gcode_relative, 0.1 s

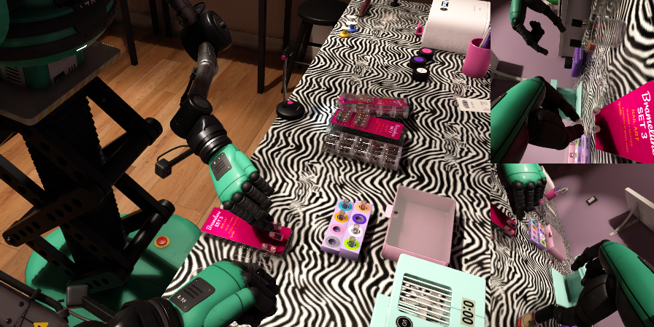R 558 -319 115, 48 32 -82, 24 85 47, 40, tips 15 9 125, 15 84 126, 6 43 74, -10 40 66, -22 40 60. L 504 -121 55, 73 8 -68, -37 88 -30, 0, tips 15 -37 125, 16 -57 126, 6 -44 68, -10 -41 60, -22 -40 55. Camera 658 -594 614, -28 70 -66, 93 37 0

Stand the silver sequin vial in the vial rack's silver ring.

T1 G91 G1 X0.0 Y0.0 Z0.0 A0.0 B0.0 C0.0 S39.3
T2 G91 G1 X4.2 Y1.4 Z1.1 A-3.0 B1.2 C2.5 S0.5
